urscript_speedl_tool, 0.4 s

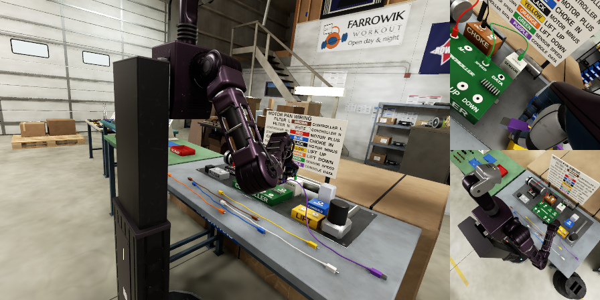R 264 312 826, -3 100 3, 73 0 68, 4, tips 13 27 104, 13 50 105, 6 38 53, -8 36 47, -19 35 43. Base. Camera 463, 2 24 97, 100 -8 0

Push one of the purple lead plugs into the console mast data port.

speedl(in_tool([-0.153, 0.110, -0.031, 0.01, -0.66, 0.02]), a=5)
rq_move(255)
set_thumb([0.000, 0.000, 0.000])
set_index([0.000, 0.000, 0.000])
set_middle([0.000, 0.000, 0.000])
set_ring([0.000, 0.000, 0.000])
set_little([0.000, 0.000, 0.000])
set_base([0.000, 0.000, 0.000])
